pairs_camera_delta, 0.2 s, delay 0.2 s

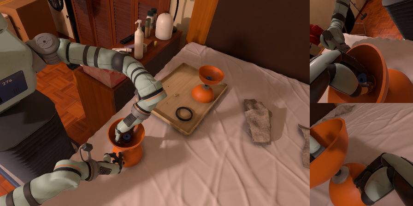R -132 193 677, 16 -32 93, 83 56 4, 0, tips 18 37 67, 15 39 104, 5 37 62. L -105 121 656, -9 67 74, 78 -42 47, 18, tips 14 -23 104, 18 -53 104, 3 -55 105. Base. Camera 687, 9 -67 -74

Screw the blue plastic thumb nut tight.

R: position x=+0 y=+0 z=+1 thumb thumb_x=+0 thumb_y=+0 thumb_z=+1 index index_x=-1 index_y=+6 index_z=+2 middle middle_x=+0 middle_y=+0 middle_z=+0 | L: position x=-1 y=+0 z=-1 rotation rx=+0.2 ry=-0.2 rz=+0.1 grip=+5 thumb thumb_x=+0 thumb_y=+3 thumb_z=+0 index index_x=+0 index_y=-3 index_z=+0 middle middle_x=+0 middle_y=-3 middle_z=+0 | base forward=+0 left=+0 turn_left=+0.0
